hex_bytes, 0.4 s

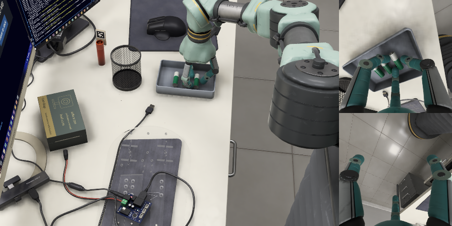R 687 670 873, 0 100 0, -99 0 12, 142, tips 0 -82 147, 71 41 147, -71 41 147. L 93 947 990, 0 100 0, 99 0 -10, 27, tips 0 21 146, 19 -11 147, -19 -11 147. Camera 1708, 2 74 67, 100 -2 0

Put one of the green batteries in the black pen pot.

800800800800800800000800800800800800800800800800800800800800800800CF1800800800800800800800800800
